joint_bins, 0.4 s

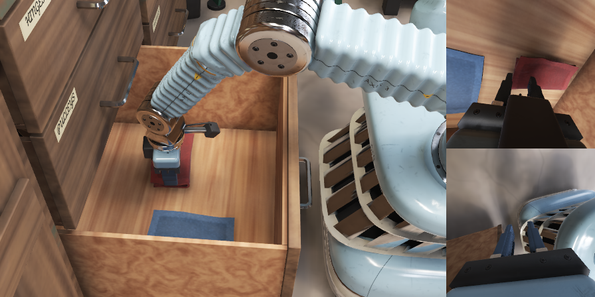R joints -8 21 -15 141 -27 35 -69, 293 -234 350, -26 1 -97, -97 1 26, 30. L joints -10 71 -3 80 -11 28 25, 589 24 193, 4 -21 -98, 11 -97 22, 35. Torso joints 117. Camera 412 734 993, 7 -70 -71, -100 -9 -1

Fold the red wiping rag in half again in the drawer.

128 128 128 128 128 128 128 81 133 139 129 117 128 130 125 95 128
